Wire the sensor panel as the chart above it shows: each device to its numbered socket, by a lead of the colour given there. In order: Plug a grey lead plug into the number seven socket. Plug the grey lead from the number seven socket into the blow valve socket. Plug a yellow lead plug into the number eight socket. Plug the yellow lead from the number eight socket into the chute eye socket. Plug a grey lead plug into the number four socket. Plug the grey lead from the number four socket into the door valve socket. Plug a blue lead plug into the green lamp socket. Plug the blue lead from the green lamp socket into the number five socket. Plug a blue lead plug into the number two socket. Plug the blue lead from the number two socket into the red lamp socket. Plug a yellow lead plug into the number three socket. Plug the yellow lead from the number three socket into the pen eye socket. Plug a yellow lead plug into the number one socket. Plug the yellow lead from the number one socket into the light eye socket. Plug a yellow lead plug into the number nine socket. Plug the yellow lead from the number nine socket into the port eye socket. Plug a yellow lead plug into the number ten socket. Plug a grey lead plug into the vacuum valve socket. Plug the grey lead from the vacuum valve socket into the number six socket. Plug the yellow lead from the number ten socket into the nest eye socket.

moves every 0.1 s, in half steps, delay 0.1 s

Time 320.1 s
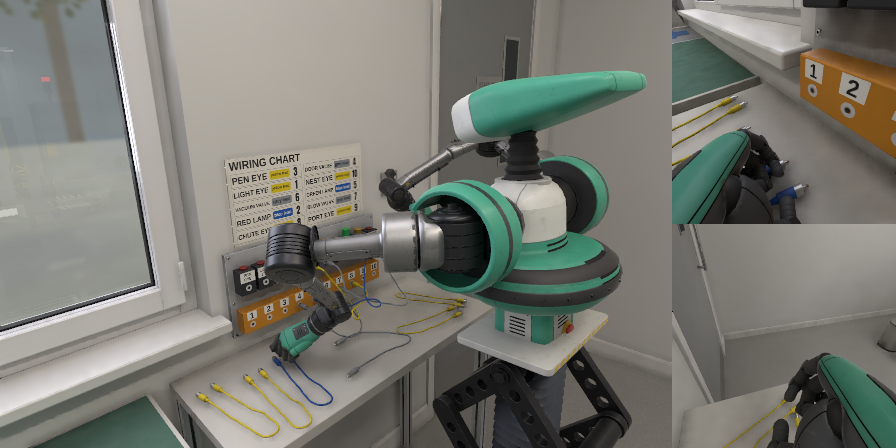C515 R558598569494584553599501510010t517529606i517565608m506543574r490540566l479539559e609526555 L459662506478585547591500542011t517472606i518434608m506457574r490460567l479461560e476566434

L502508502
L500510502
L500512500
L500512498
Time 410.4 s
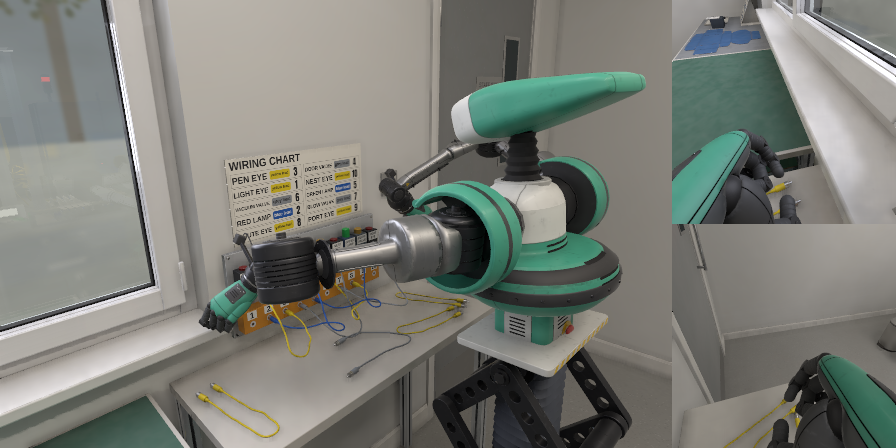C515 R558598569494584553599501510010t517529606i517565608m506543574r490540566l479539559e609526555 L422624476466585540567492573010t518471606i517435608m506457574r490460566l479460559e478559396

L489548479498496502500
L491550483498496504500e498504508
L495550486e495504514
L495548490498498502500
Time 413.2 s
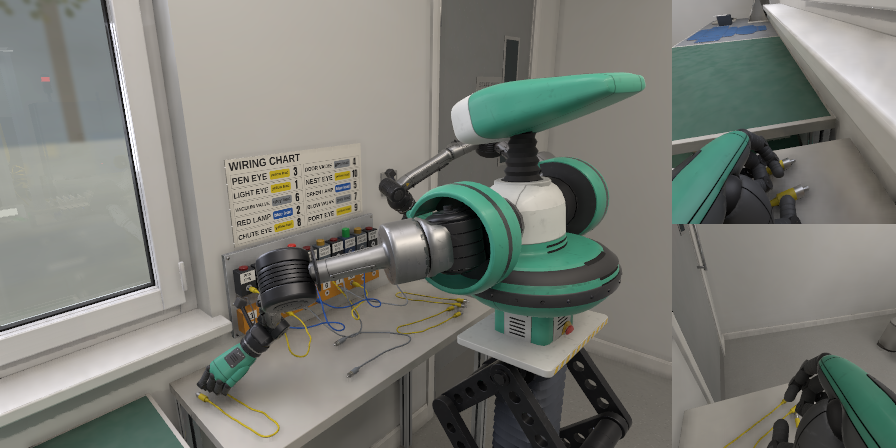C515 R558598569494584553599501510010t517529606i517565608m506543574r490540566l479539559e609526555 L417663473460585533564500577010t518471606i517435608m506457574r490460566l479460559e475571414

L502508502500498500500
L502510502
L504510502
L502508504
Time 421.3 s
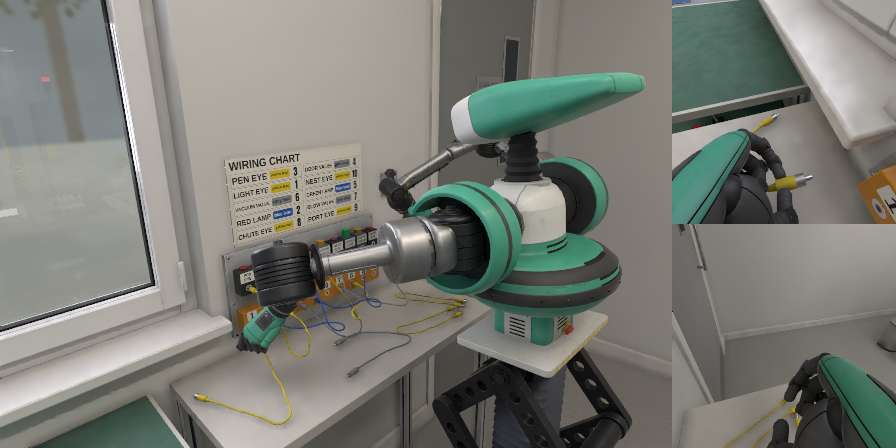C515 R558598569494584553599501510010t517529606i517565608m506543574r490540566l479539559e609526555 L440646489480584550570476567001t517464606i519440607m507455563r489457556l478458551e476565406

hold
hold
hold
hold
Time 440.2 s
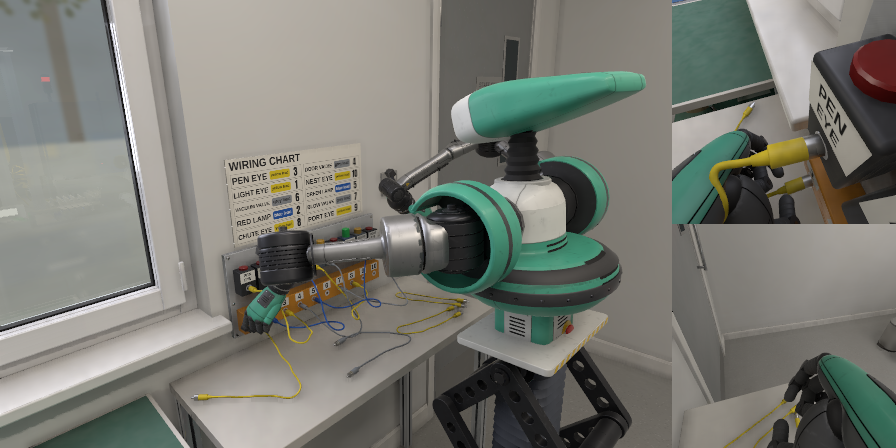C515 R558598569494584553599501510010t517529606i517565608m506543574r490540566l479539559e609526555 L440642507487588546567473570010t517471606i517435608m506457574r490460566l479461559e474564424

L509496490
L507498490t501500500
L507498488
L507500488502500500500
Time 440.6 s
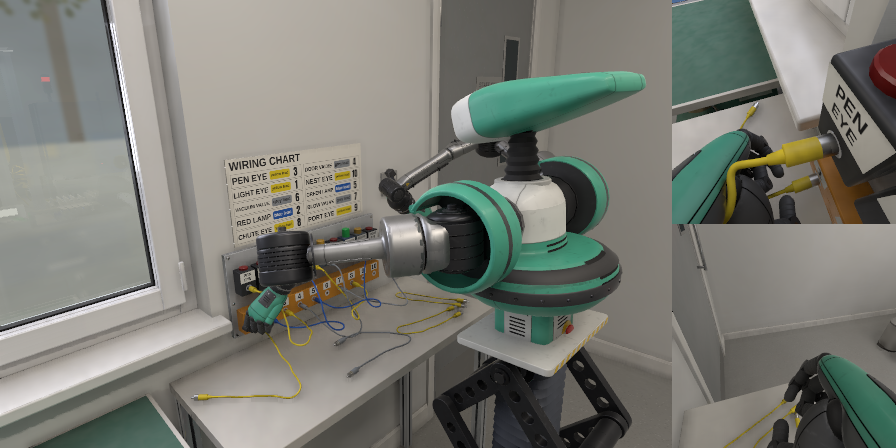C515 R558598569494584553599501510010t517529606i517565608m506543574r490540566l479539559e609526555 L441642505487588546567473570010t517471606i517435608m506457574r490460566l479461559e474564422

L507500490502500502500
L507500488
L505498488
L505500488502500500500
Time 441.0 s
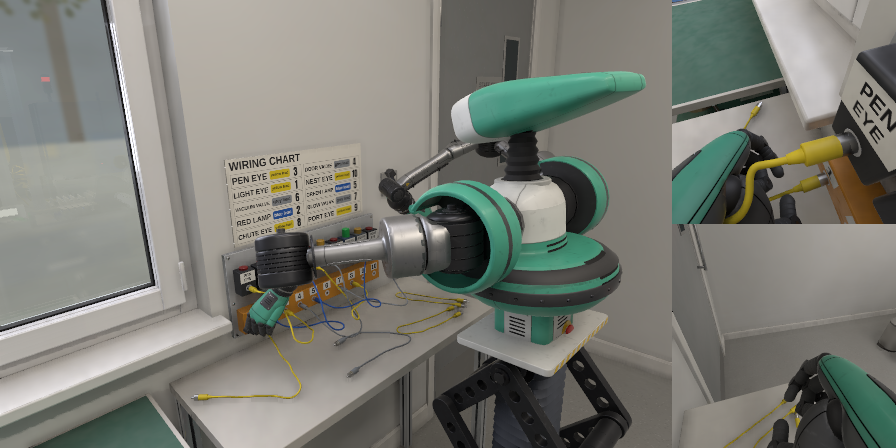C515 R558598569494584553599501510010t517529606i517565608m506543574r490540566l479539559e609526555 L442642503487587547567473569010t518471606i517435608m506457574r490460566l479461559e474564419

L505500488
L505500488502500502500
L505500488
L505500488t499501501
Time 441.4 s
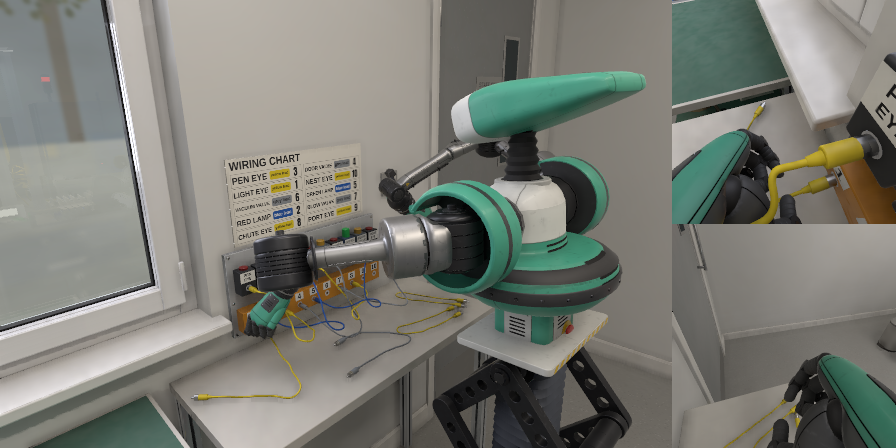C515 R558598569494584553599501510010t517529606i517565608m506543574r490540566l479539559e609526555 L443642500486586548567472569010t518471606i517435608m506457574r490460566l479461559e474564417

L505498488
L505498488
L503498490502500502500
L503500490
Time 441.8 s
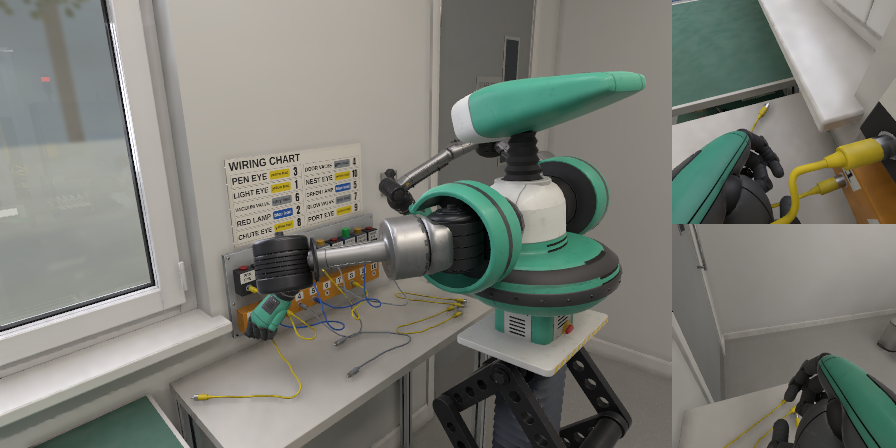C515 R558598569494584553599501510010t517529606i517565608m506543574r490540566l479539559e609526555 L444642498486586548567473569011t517472607i517435608m506457574r490460566l479461559e474564414

L501500488t500500499
L499500488
L501500488500498502500
L501500488
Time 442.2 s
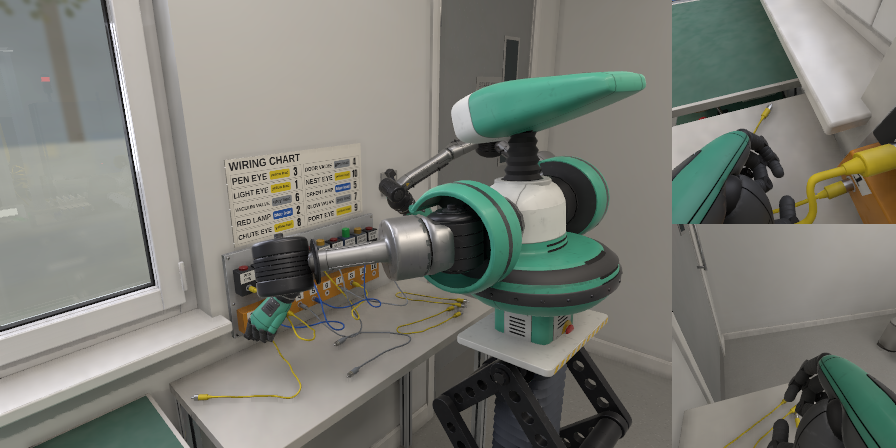C515 R558598569494584553599501510010t517529606i517565608m506543574r490540566l479539559e609526555 L444642496485586549567473569011t517471606i517435608m506457574r490460566l479461559e475564412

L499500488500498502500
L497500488
L497500488500498502500
L497500488
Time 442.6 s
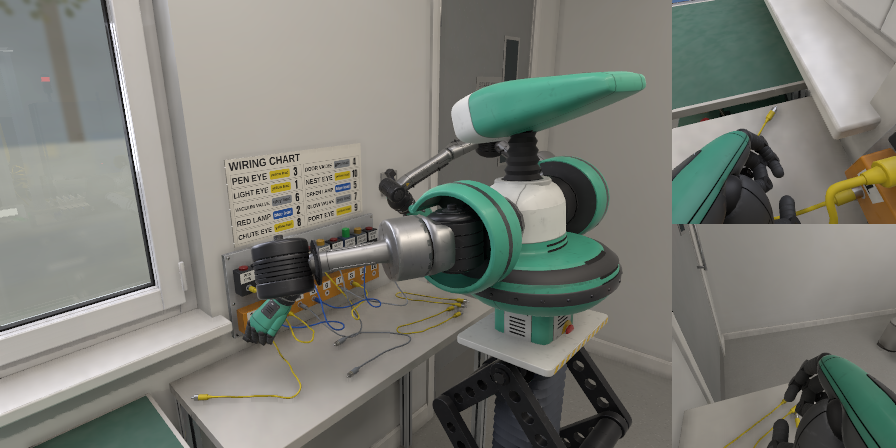C515 R558598569494584553599501510010t517529606i517565608m506543574r490540566l479539559e609526555 L444642493483586549567474570011t517471606i517435608m506457574r490460566l479461559e475564410

L497498490500498502500
L497498490
L497500490498500502500
L497500490498500502500
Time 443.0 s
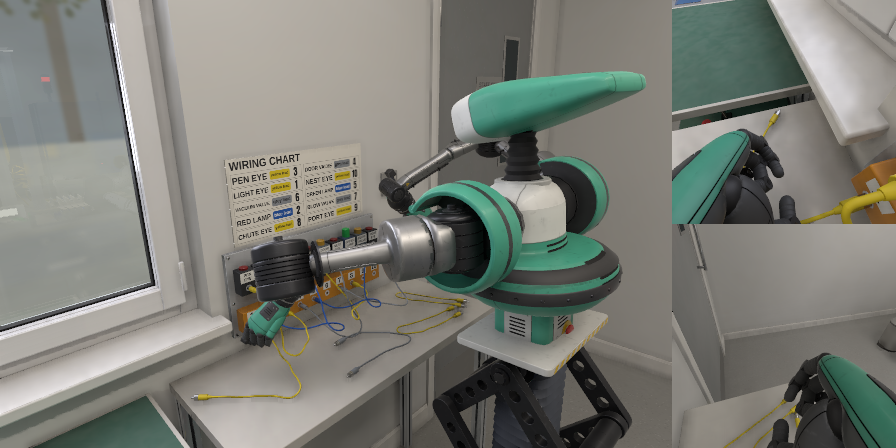C515 R558598569494584553599501510010t517529606i517565608m506543574r490540566l479539559e609526555 L443642491481586548566475571011t517471606i517435608m506457574r490460566l479461559e475564408

L497498490500498502500
L495498490500498502500
L495500490500498502500
L495500490
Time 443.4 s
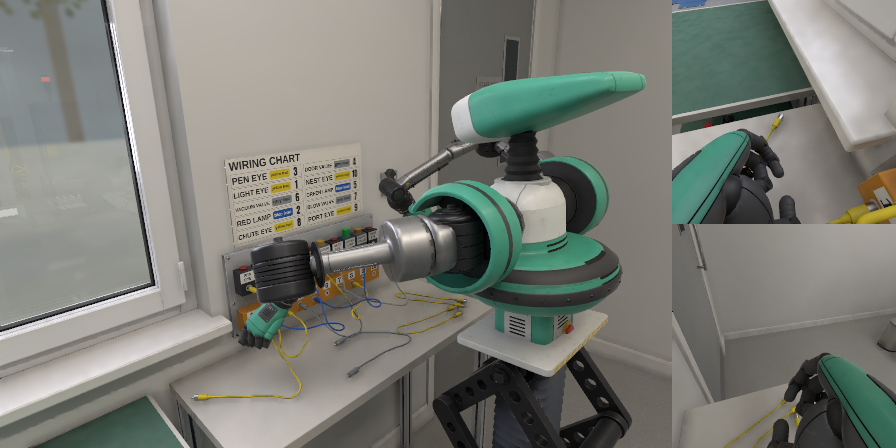C515 R558598569494584553599501510010t517529606i517565608m506543574r490540566l479539559e609526555 L442642488480586547566476571011t517471606i517435608m506457574r490460566l479461559e475564406

L495498490500498502500
L492498492
L492500492498500502500
L495500490
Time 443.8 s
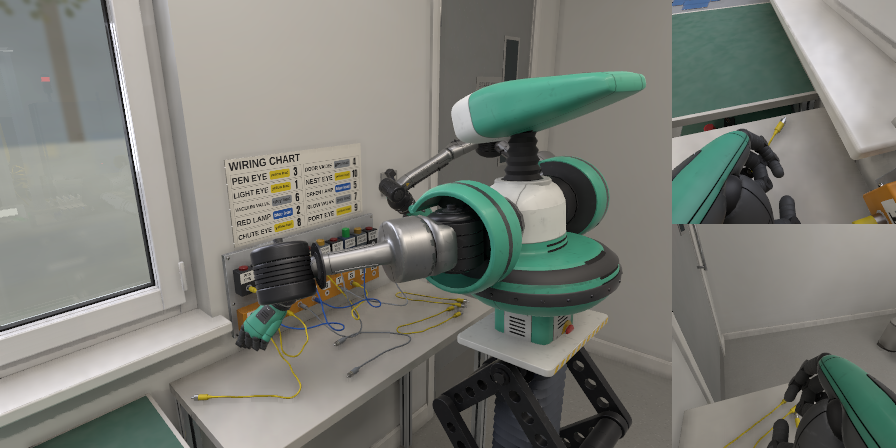C515 R558598569494584553599501510010t517529606i517565608m506543574r490540566l479539559e609526555 L440642486478585547565477572011t517471606i517435608m506457574r490460566l479461559e476564405

L495500490500498502500
L493500490
L493500490
L492500492498498502500
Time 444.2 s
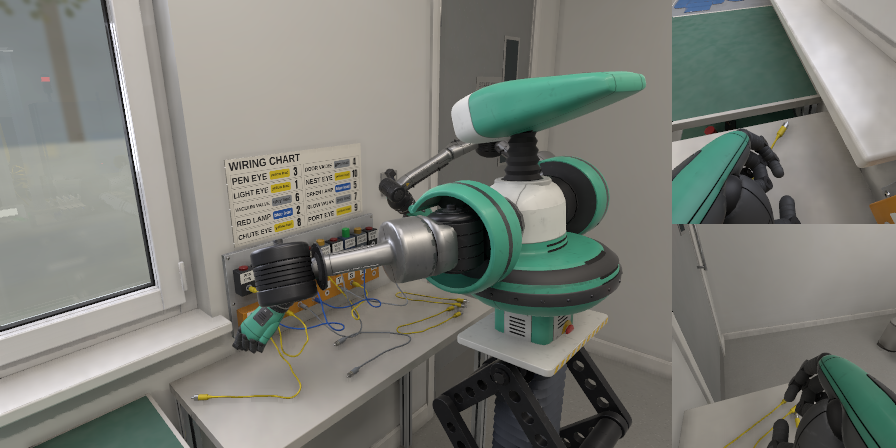C515 R558598569494584553599501510010t517529606i517565608m506543574r490540566l479539559e609526555 L439642484477585547565478573011t517471606i517435608m506457574r490460566l479461559e476564403

L494500494
L496500496
hold
L498498498
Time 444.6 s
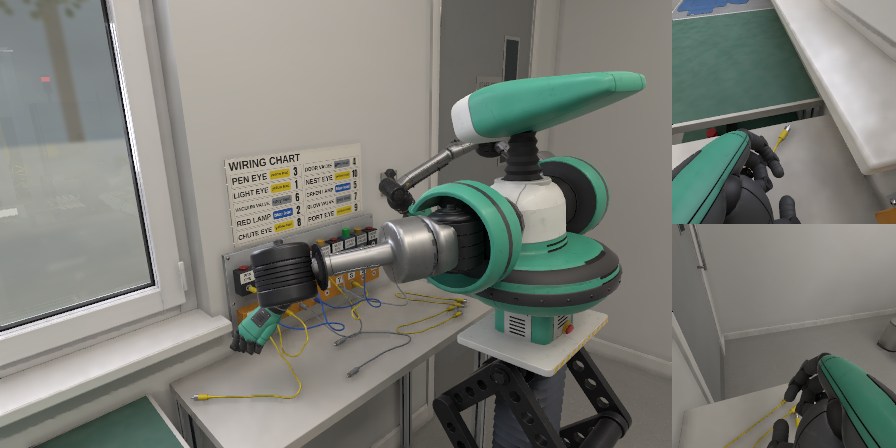C515 R558598569494584553599501510010t517529606i517565608m506543574r490540566l479539559e609526555 L437642483476586546565479573011t517471606i517435608m506457574r490460566l479461559e476564403

hold
L500498500
hold
Li500499500
L498500498500498500500t500501500
L494500492500496502500
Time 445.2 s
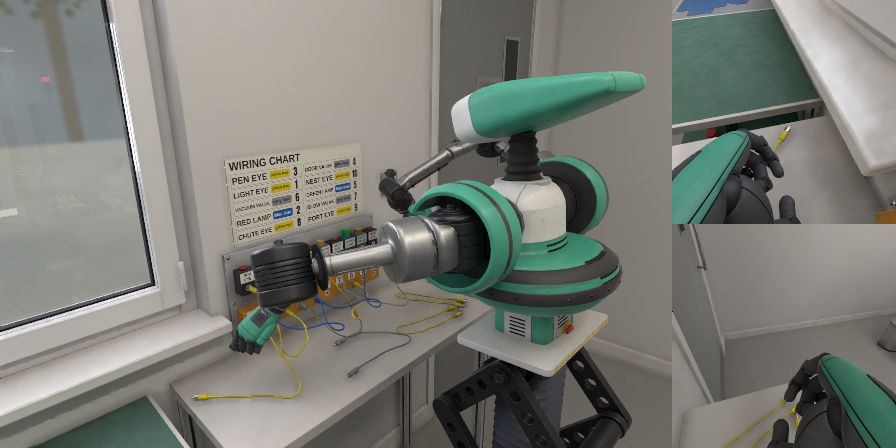C515 R558598569494584553599501510010t517529606i517565608m506543574r490540566l479539559e609526555 L437642483476586546565479573011t517472606i517434608m506457574r490460566l479461559e476564403

L489502487498492504500
L483504483498488504500
L475506479496484504500
L471508474496480506500
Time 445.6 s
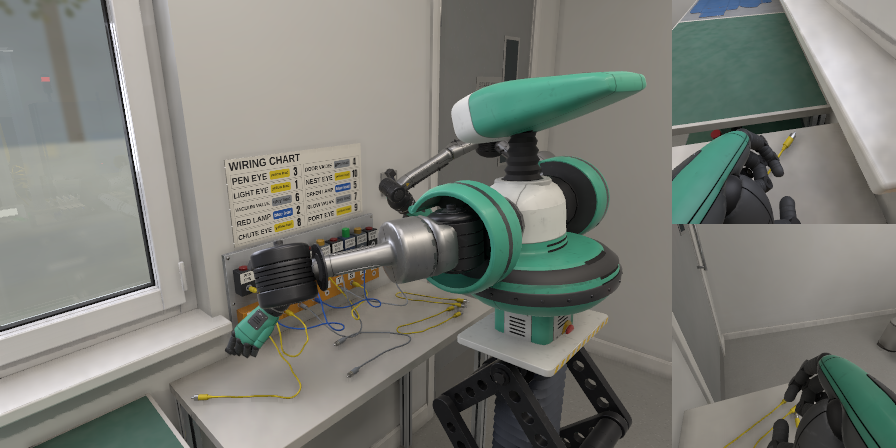C515 R558598569494584553599501510010t517529606i517565608m506543574r490540566l479539559e609526555 L434642479471586543560482578012t517472606i517434608m506457574r490460566l479461559e476564403

L467512474496476506500e495500520
L467514474496476506500
L467514476496476506500
L469518474494474508500
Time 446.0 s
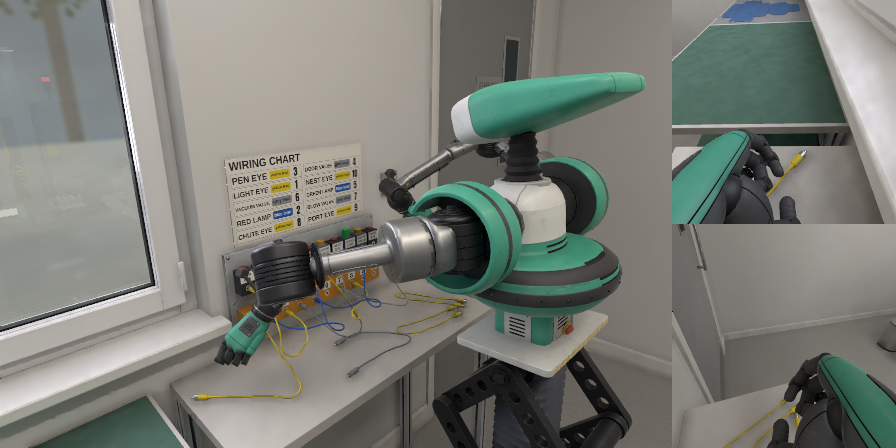C515 R558598569494584553599501510010t517529606i517565608m506543574r490540566l479539559e609526555 L427645474461585534546486588012t517472606i517434608m506457574r490460566l479461559e475564406

L469520476494476506500
L471522480494478504500
L473526484494478504500
L475530487494478504500
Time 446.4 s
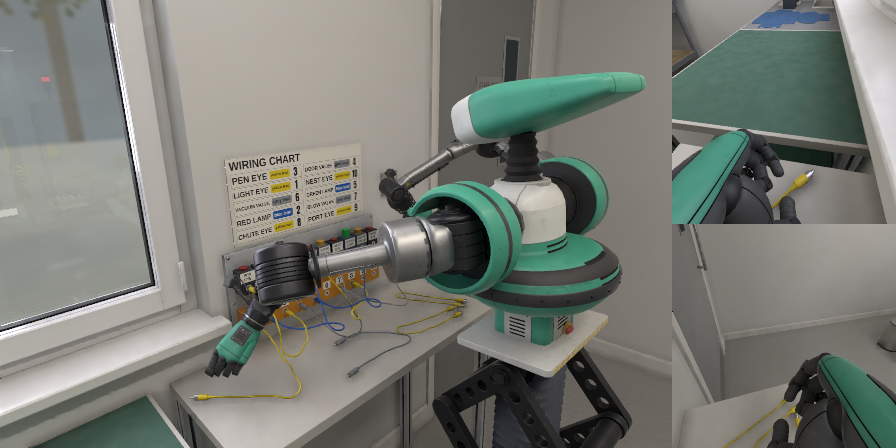C515 R558598569494584553599501510010t517529606i517565608m506543574r490540566l479539559e609526555 L420650468452585522530492595012t517472606i517434608m506457574r490460566l479461559e475567412

L475534487494480502500
L473534488494482502500
L476530491494484502500
L480526495494486500500
